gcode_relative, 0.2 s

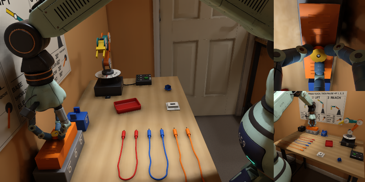R 608 56 104, 0 0 -100, 87 -49 0, 22, tips 0 -20 146, 15 9 146, -17 10 146. Base. Camera 371 509 433, 3 -90 -43, -100 0 -6

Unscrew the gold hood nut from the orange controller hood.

G91 G1 X0.0 Y0.0 Z0.0 A0.0 B0.0 C18.8 S7.2
